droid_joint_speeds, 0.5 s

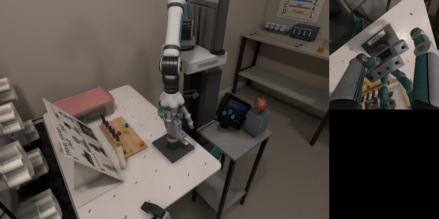R joints -53 36 95 1 48 42, 399 463 175, 0 2 -100, 98 19 0, 27, tips 0 -22 146, 89 -29 145, 13 18 146, -12 18 146, -89 -29 145. Torso joints 715. Base. Camera 730 1063 743, -35 -72 -60, -89 46 -3

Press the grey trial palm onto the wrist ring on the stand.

[0.00, 0.06, 0.00, 0.00, -0.06, 0.00, 0.92, 0.000, 0.000, 0.000, 0.000, 0.000, 0.000, 0.004, 0.000, 0.002, -0.003, 0.001, 0.002, 0.000, 0.000, 0.000, 0.000, 0.000, 0.000, 0.000]
